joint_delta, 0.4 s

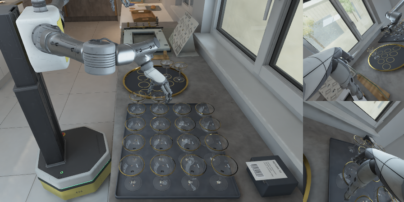R joints 66 82 -72 115 -125 87 -74, 547 -408 112, 0 0 -100, 59 -81 -1, 104, tips 9 -10 133, 25 112 135, 6 113 136, -11 113 132. L joints 10 95 19 127 110 -54 3, 517 347 384, 23 -21 -95, -71 63 -31, 104, tips 9 10 133, 25 -112 135, 6 -113 135, -11 -113 131. Torso joints 685. Base. Camera 227 -1237 704, 26 77 -58, 95 -32 0

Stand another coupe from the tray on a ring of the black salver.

R500500500500500500500487t501507501i500491501m500492500r500493500 Li500500500m500500500 B500500500
